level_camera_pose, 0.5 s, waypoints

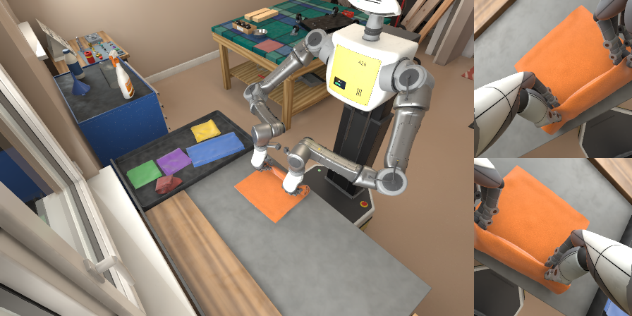R 86 1013 915, 46 81 36, -63 59 -50, 4, tips 16 35 136, 25 54 136, 6 55 136, -11 52 131. L 202 1013 786, 46 81 37, 63 -59 50, 6, tips 16 -35 136, 25 -56 136, 7 -58 136, -11 -52 131. Base. Camera 1061, -5 72 70, 100 7 0
R522753479546581536437559450004t500500500i500500500m500500500r500500500 L551753446546581537563441550006t500500500i500500500m500500500r500500500 B500500500

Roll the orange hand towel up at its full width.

R521754478548579538439561450000t503520494i498492497m500495498 L550754446548579538562439549000t502481494i499507497m500506498
